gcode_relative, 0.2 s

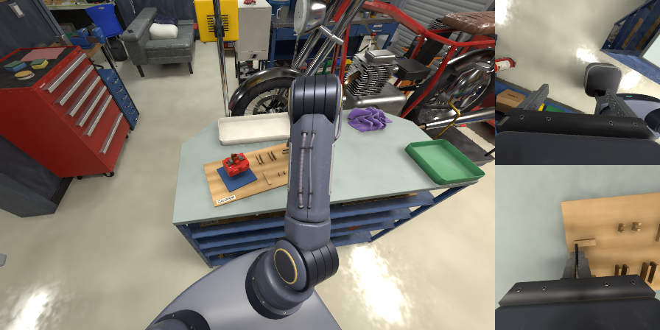R 401 -502 30, -1 4 -100, 18 98 4, 4. L 335 379 286, 0 0 -100, 0 -100 0, 110. Base. Head -30 51. Camera 38 -38 658, 54 -32 -78, -50 -87 0

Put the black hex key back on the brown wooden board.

T1 G91 G1 X0.0 Y0.6 Z-0.8 A0.0 B0.0 C0.0 S0.0
